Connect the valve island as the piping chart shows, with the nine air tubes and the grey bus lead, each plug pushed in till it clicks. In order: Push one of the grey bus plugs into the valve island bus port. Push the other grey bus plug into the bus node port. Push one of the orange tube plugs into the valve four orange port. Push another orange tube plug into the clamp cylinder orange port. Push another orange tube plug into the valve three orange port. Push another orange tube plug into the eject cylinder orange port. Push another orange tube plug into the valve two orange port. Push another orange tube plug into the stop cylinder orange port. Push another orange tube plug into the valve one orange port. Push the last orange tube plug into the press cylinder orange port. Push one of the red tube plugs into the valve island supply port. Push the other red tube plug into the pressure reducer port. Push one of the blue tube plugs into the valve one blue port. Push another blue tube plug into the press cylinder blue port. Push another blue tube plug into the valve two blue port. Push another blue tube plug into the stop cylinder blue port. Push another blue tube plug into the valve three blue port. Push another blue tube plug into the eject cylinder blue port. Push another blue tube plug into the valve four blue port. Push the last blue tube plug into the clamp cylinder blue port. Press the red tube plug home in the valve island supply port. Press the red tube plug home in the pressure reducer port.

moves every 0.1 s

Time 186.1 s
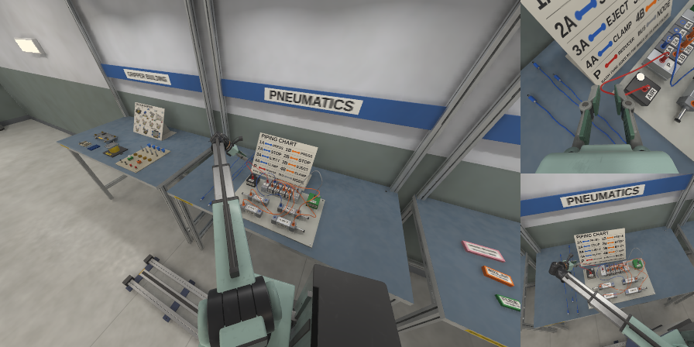C541 R473671496566573518526500403024e442629461

hold
hold
hold
hold
R497502509500495499500
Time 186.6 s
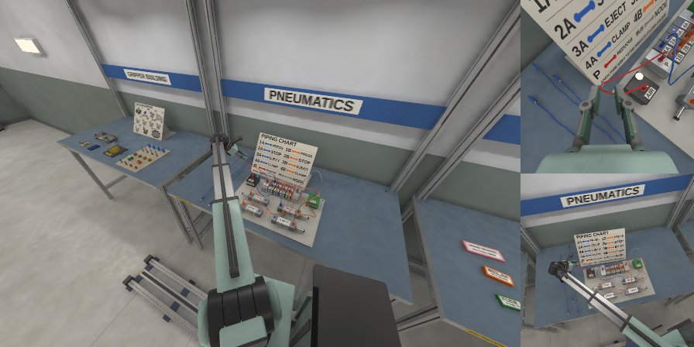C541 R473670496567573517524500403024e441629461

R495505518501490497500
R493511530502483496500
R494517537503478495500
R497525542503474494500
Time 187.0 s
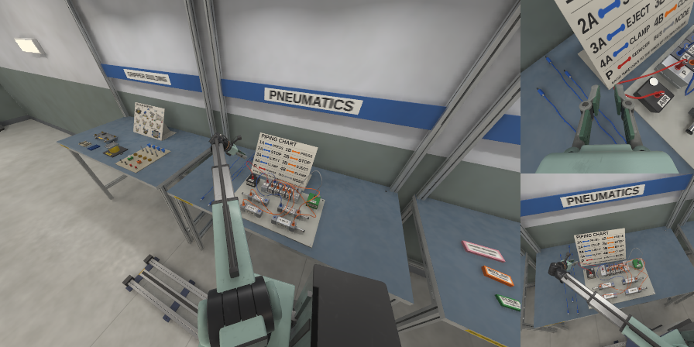C541 R471673504566570529540501408024e440633463

R501533545504471494500
R504538546505469494500
R506539545506469495500
R506536541506472495500
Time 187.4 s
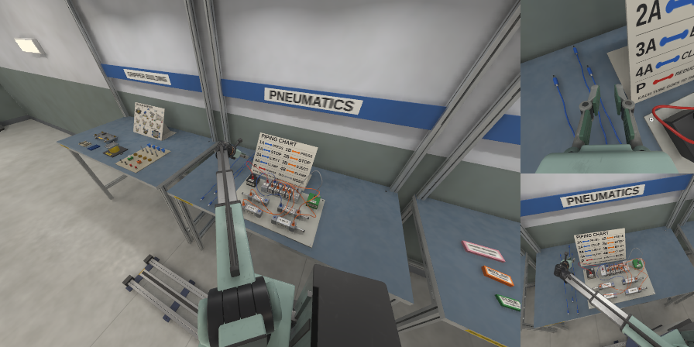C541 R472685520556563554569501428024e446647464

R505532536505476496500
R504525528504481497500
R502518519503486498500
R501509510
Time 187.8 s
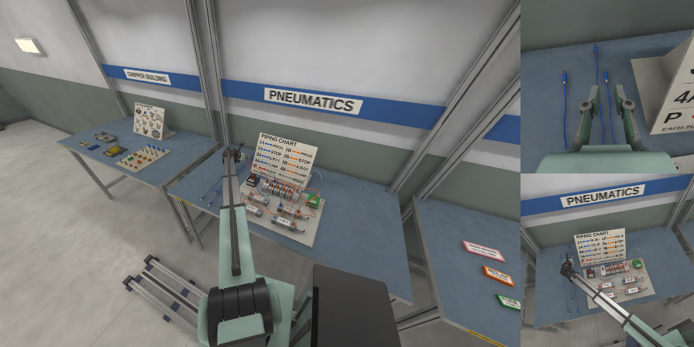C541 R473695531543558569584501446024e453658466

R501504504501496500500
hold
hold
hold
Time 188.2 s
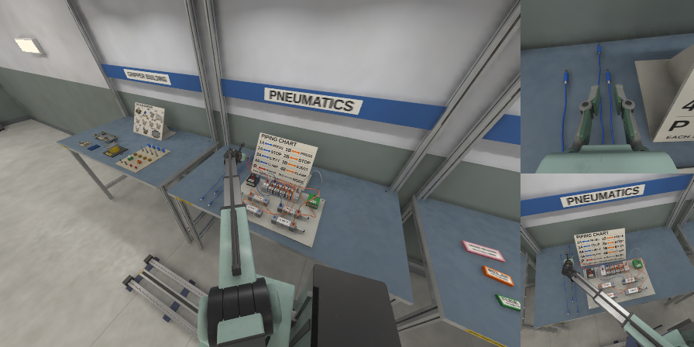C541 R474696532541557571586501449024e455659467

R507510511499498500500
R514519521499497500500
R519528530498496500500
R518529530499496500500
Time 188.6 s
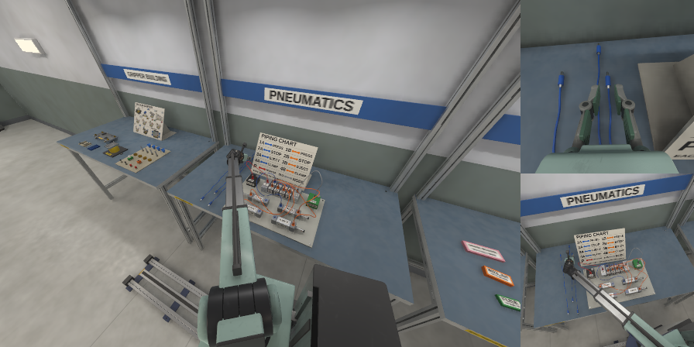C541 R476700536540558571587501451024e459663472

R514525524500497500500
R510520516501498500500
R504512509
hold
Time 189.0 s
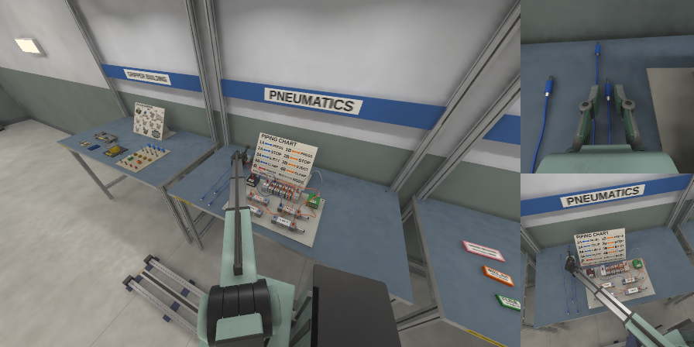C541 R481708544537558573589500454024e463670478

hold
hold
hold
R502504503500500499476
hold
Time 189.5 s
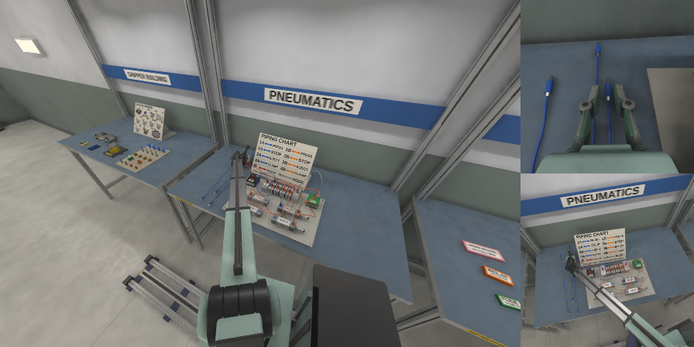C541 R481708544536558573589501455024e464670478

hold
hold
hold
hold
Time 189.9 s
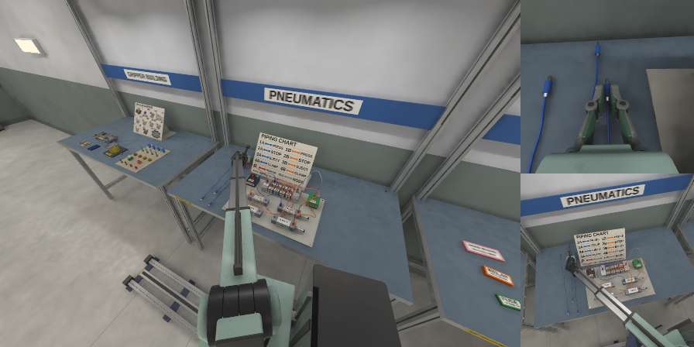C541 R481708544537557573589500455010e464671478

R500500502499500501500
R500491500497500502500
R498480496495501503500
R496464484491502505500
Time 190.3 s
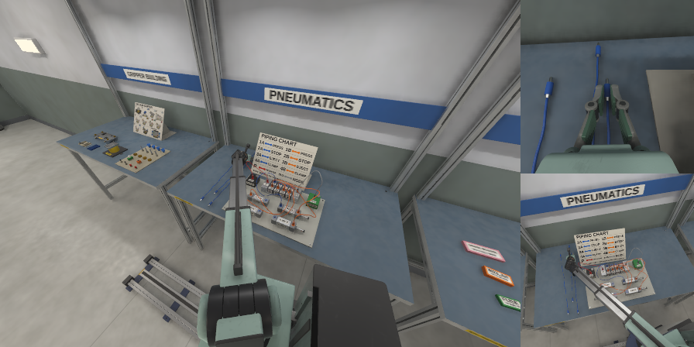C541 R481706544536560572589500455010e464667478

R493454471488504506500
R490449457485506508500
R489449448484508509500
R488451441483509510500
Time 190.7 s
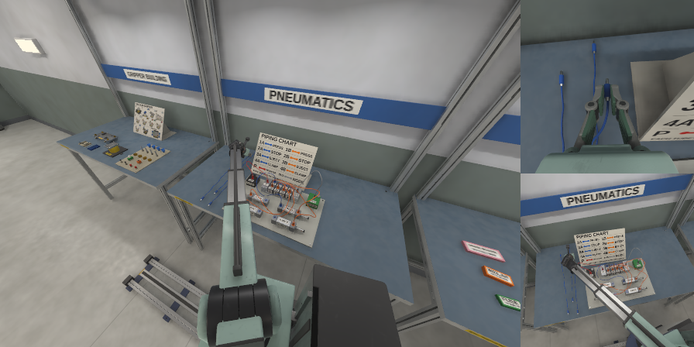C541 R478689531534573559586500449010e462645473

R487454438483510510500
R488455436483510511500
R490456434484511511500
R493459432484511512500
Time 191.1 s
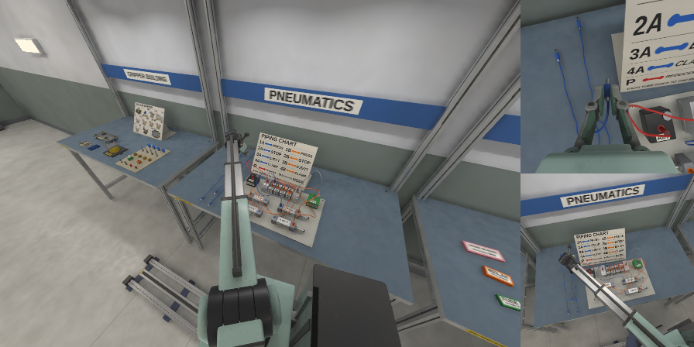C541 R474673510530587540580500439010e461624462

R496463429484511513500
R500467428484512514500
R505471428484512515500
R514476428484513516500
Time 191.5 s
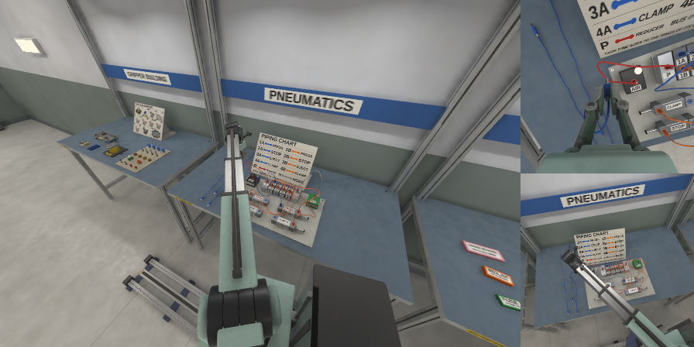C541 R474661485519596520571501429010e466609449

R524481430483513517500
R539484436484514518500
R551488444485514519500
R562494455486514520500
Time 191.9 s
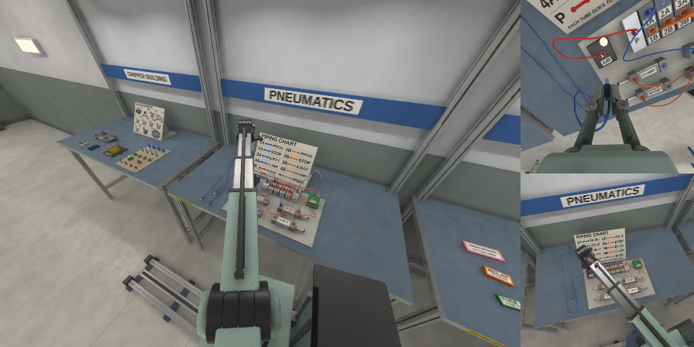C541 R485655463500600500559500419010e486602437

R570500466486514520500
R574508478487514520500
R576516489488513520500
R573524501490513519500
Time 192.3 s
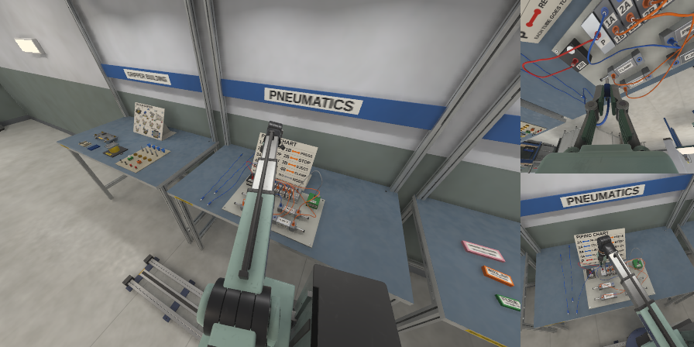C541 R509657453475596487545500410010e519606436

R569531511491512519500
R560542517493512518500
R551550519494511517500
R536554516496509513500
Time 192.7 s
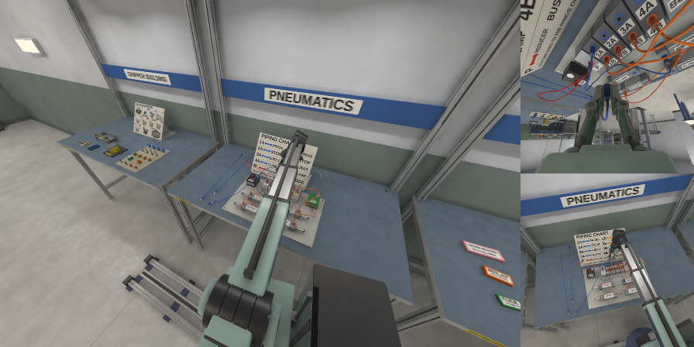C541 R531670458452586484531500405010e549622443

R523552511497506509500
R511542506
R504530502
R501516501
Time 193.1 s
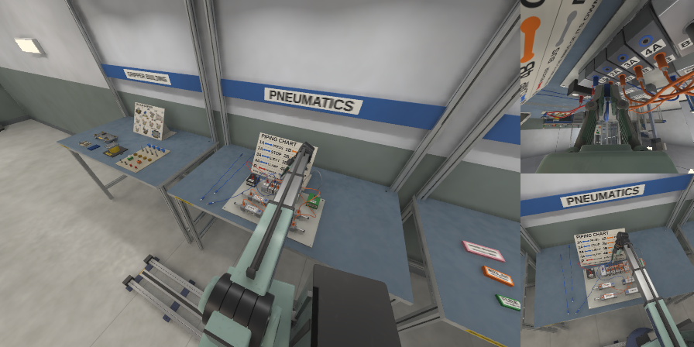C541 R537686461444581484526499404010e559638446

R499507500500500500500
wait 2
R500500500
hold
R500503500
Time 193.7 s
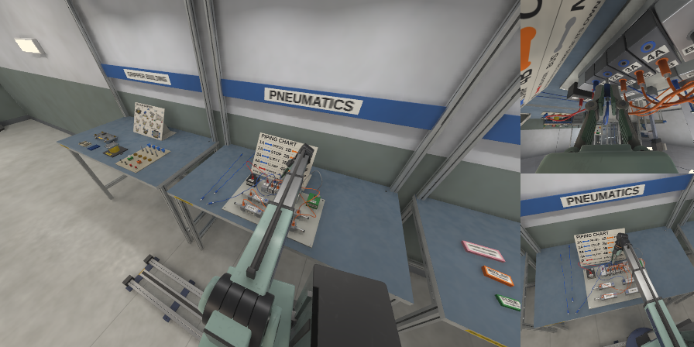C541 R537688461444581484526499404010e559639446

R500505499
R501507499
R501507499
R501507500
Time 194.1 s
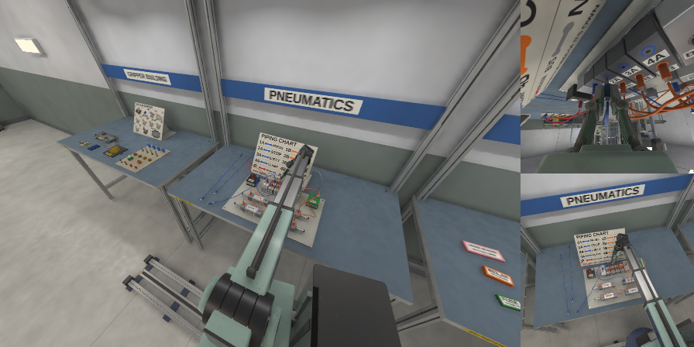C541 R537690461444581484526499404010e559641446

R500507500
R500505500
hold
hold
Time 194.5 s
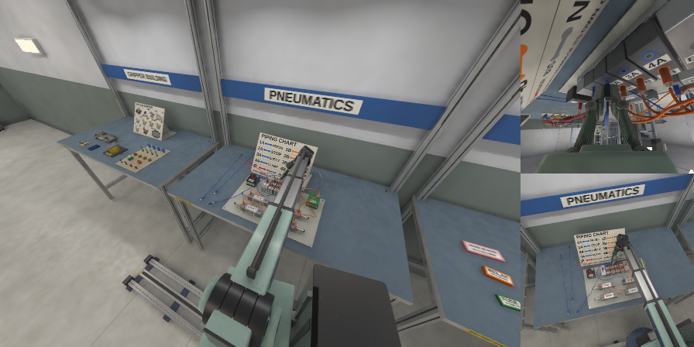C541 R537691461444581484526500404010e559642446

hold
R500505500
R500509500
R500511500
R500511500
